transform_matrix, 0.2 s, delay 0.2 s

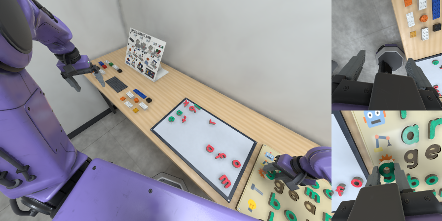R 324 -399 56, 2 2 -100, -48 -88 -2, 34. L 380 460 269, 0 0 -100, 57 -82 0, 94. Base. Camera 119 22 604, 56 18 -81, 31 -95 0
right matrix: 0.879 -0.476 0.019 0.324 -0.476 -0.879 0.018 -0.399 0.008 -0.025 -1.000 0.056; gripper: 0.034
left matrix: 0.824 0.567 0.001 0.380 0.567 -0.824 -0.001 0.460 0.001 0.001 -1.000 0.269; gripper: 0.094
base: 0.000 0.000 0.000

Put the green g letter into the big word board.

right matrix: 0.904 -0.427 0.004 0.295 -0.427 -0.904 0.003 -0.456 0.002 -0.004 -1.000 0.034; gripper: 0.031
left matrix: 0.824 0.567 0.002 0.380 0.567 -0.824 0.001 0.460 0.002 0.000 -1.000 0.268
